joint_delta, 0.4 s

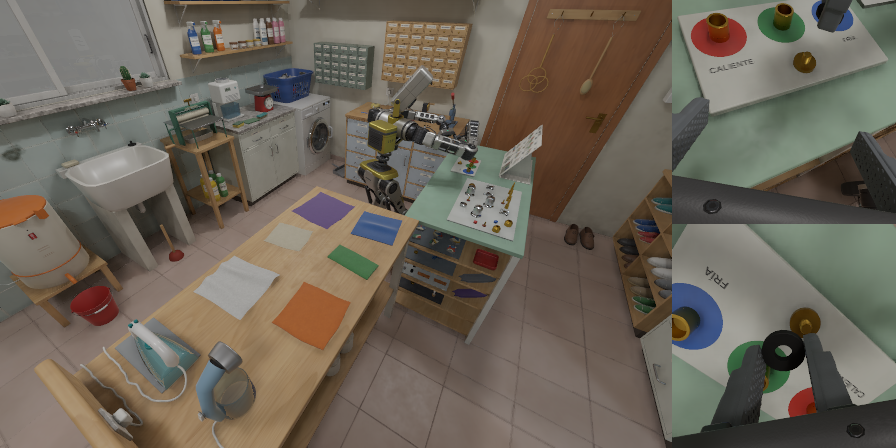R joints 68 53 -58 96 -102 105 -131, 464 -298 943, 0 0 -100, 20 98 0, 31. L joints 84 5 -91 56 -50 55 116, 519 -142 952, -11 -77 -63, -99 14 0, 110. Torso joints 390. Base. Camera -1332 -1322 1797, 44 64 -63, 83 -56 1

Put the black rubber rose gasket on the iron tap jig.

R500469453471483455478495 L498500500499500499499500 T501 B500500500
